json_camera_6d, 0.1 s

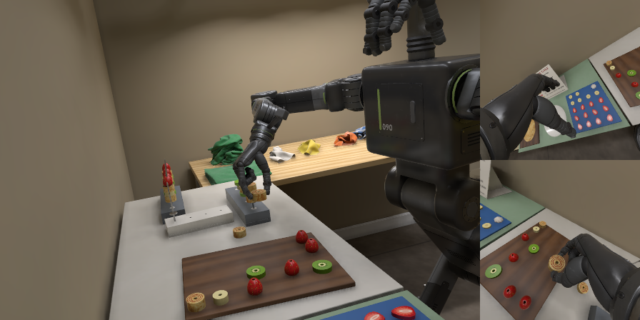R 46 82 992, 28 95 -12, -89 21 -39, 20, tips 15 23 124, 16 71 125, 6 45 63, -10 43 56, -22 42 51. L 230 -164 535, 13 96 23, 92 -21 33, 96, tips 15 12 123, 21 -106 124, 4 -106 125, -13 -107 122, -28 -104 102. Base. Camera 480, -13 -96 -23
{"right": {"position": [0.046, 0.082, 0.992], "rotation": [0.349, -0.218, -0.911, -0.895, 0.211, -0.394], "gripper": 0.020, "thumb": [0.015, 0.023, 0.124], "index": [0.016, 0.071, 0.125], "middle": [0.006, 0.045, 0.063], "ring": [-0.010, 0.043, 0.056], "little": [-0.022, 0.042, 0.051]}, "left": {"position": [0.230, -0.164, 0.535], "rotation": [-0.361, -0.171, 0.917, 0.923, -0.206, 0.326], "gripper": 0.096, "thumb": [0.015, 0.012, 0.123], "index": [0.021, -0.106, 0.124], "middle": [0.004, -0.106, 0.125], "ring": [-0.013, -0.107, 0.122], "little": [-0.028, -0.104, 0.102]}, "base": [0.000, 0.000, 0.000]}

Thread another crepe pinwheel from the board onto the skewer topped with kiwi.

{"right": {"position": [0.031, 0.058, 1.039], "rotation": [0.259, -0.195, -0.946, -0.933, 0.202, -0.297], "gripper": 0.005, "thumb": [0.015, 0.033, 0.122], "index": [0.016, 0.061, 0.123], "middle": [0.006, 0.045, 0.063], "ring": [-0.010, 0.043, 0.056], "little": [-0.022, 0.041, 0.052]}, "left": {"position": [0.230, -0.165, 0.535], "rotation": [-0.361, -0.170, 0.917, 0.923, -0.205, 0.326], "gripper": 0.096, "thumb": [0.015, 0.012, 0.123], "index": [0.021, -0.106, 0.124], "middle": [0.004, -0.106, 0.125], "ring": [-0.013, -0.107, 0.122], "little": [-0.028, -0.104, 0.102]}, "base": [0.000, 0.000, 0.000]}
